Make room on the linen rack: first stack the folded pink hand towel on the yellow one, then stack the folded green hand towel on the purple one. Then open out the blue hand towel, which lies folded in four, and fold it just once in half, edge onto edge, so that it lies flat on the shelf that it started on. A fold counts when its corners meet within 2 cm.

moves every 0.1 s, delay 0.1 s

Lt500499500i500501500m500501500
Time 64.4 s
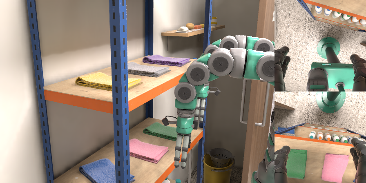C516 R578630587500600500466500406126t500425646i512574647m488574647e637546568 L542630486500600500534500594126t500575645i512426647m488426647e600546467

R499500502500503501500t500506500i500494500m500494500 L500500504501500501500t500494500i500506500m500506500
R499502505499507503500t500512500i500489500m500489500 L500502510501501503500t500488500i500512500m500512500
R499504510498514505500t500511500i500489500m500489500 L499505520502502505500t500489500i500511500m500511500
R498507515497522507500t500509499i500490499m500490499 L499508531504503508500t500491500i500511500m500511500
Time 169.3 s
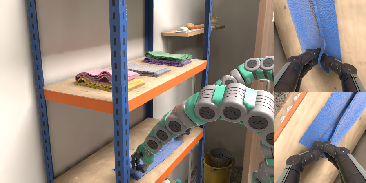C516 R555672620441581501421442480000t500502642i512493642m488506648e648580613 L498672538465581548548559435000t500506645i512497647m488493648e558576470

L500500499
Ri500484490
Rt500516489i500491494m500479488
Rt500497499i500508501m500496495
Rt500481503i500522503m500511498
Rt500477504i500520504m500514499
Rt500474505i500523505m500513499
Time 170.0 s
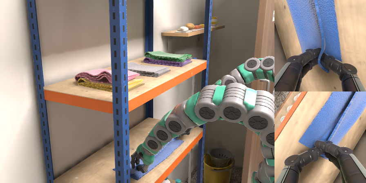C516 R555672620441581501421442480000t500499640i512497641m488510647e648580613 L498672537465581548548559435000t500506645i512497647m488493648e558576470

Rt500481504i500519505m500508500
Rt500495501m500502500
Rt500502501m500499501
Rt500503500
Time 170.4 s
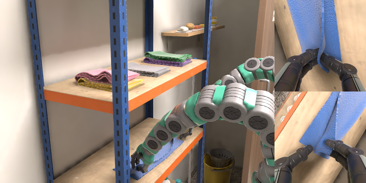C516 R555672620441581501421442480027t500476645i512519646m488521646e648580613 L498672537465581548548559435000t500506645i512497647m488493648e558576470

hold
R500499500
hold
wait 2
R502499503
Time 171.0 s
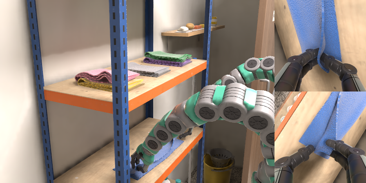C516 R555672620441581501421442480024t500479645i512520646m488520647e648580613 L498672537465581548548559435000t500506645i512497647m488493648e558576470

R504499506
R506500510
R508500513
R509500514
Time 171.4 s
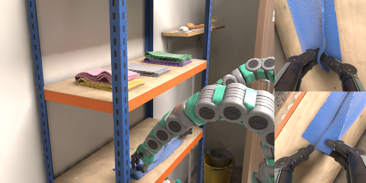C516 R557672623441581501421442480024t500479645i512520646m488520647e651581615 L498672537465581548548559435000t500506645i512497647m488493648e558576470

R509501512
R506501508
R503500506
hold
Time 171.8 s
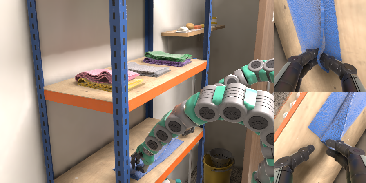C516 R561672628441581501421442480024t500479645i512520646m488520647e655583618 L498672537465581548548559435000t500506645i512497647m488493648e558576470

hold
hold
R503497499t500499500i500502500m500501500
R506494497t500493500i500507500m500507500 Lt500474483i500520487m500522487
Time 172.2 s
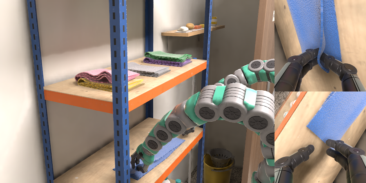C516 R561672628441581501421442480024t500479645i512520646m488520647e656584619 L498672537465581548548559435000t500506645i512497647m488493648e558576470

R510490495t500492500i500508500m500508500 Lt500492494i500504495m500506494
R515485494t500494500 Lt500510499i500487499m500491498
R519480492499501500500 L500499500t500515501i500484500m500488499
R521478491 Lt500517502i500484501m500487501
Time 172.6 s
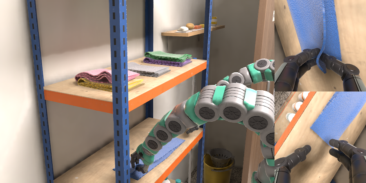C516 R566666626441581502421442480039t500471646i512527646m488527647e661582615 L498672537465581548548559435003t500510644i512490646m488489645e558576470

R521478491e525491483 Lt500509502i500491501m500492501
R522477492500501499500e526491481 L499500499t500502500i500497500m500497500
R523477491e527494483 L497499495t500499500i500501500
R522477492e527497484 L494499490
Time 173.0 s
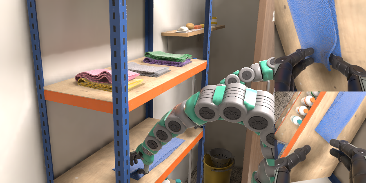C516 R576657622441581503420443482040t500471646i512528646m488528647e673578607 L498672537465581548548559435026t500522646i512479647m488479646e558576470

R520479492499500500500 L491500485
R516483494 L488500481
R511488496 L488500479
R507492497 L489500480t500503500i500497500m500497500
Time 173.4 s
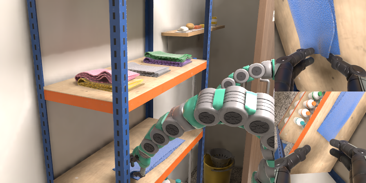C516 R584649619441581503420442483040t500471646i512528646m488528647e683577601 L493672530465581548548559435024t500521645i512480647m488479646e556577464

R503495499500500500500 L493498484t500508500i500492500m500493500
R501498500 L499494487m500493500
L509487486
L518481483
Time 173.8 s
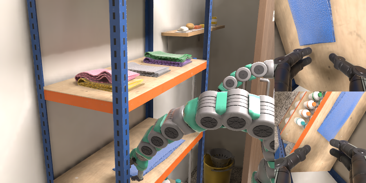C516 R585647618441581503420442483040t500471646i512528646m488528647e686577599 L492670523465581548548559435038t500528646i512473647m488473646e555578457

L523477482
L524474482e531482484
L525475482e532483485
L526475482
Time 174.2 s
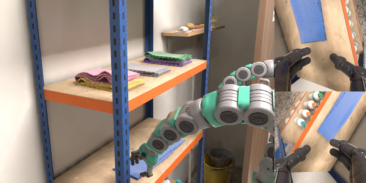C516 R585647618441581502420442483040t500471646i512528646m488528647e686577599 L502660515464581547548559435040t500529646i512472647m488472646e567571450

L526476482
L524476482
L520480486
L514486490
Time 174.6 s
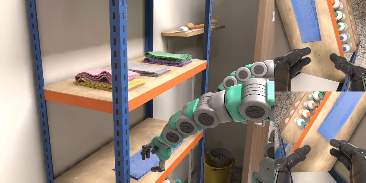C516 R585647618441581502420442483040t500471646i512528646m488528647e686577599 L513649507464581547548559435040t500529646i512472647m488472646e582565443

L507491495
hold
hold
hold
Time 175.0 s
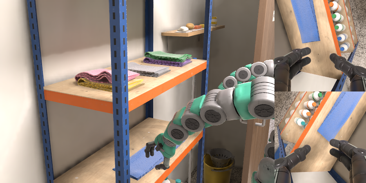C516 R585647618441581503420442483040t500471646i512528646m488528647e686577599 L515646506465581547548559435040t500529646i512472647m488472646e587563440

hold
hold
hold
hold
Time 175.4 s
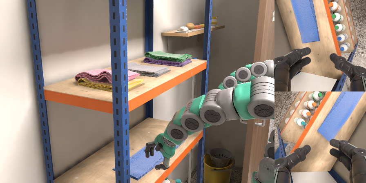C516 R585647618441581503420442483040t500471646i512528646m488528647e686577599 L515646506465581547548559435040t500529646i512472647m488472646e587563440

hold
hold
hold
hold
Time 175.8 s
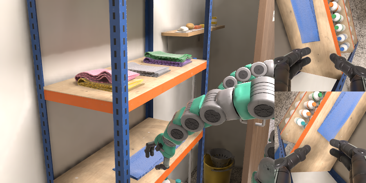C516 R585647618441581503420442483040t500471646i512528646m488528647e686577599 L515646506465581547548559435040t500529646i512472647m488472646e587563440

done
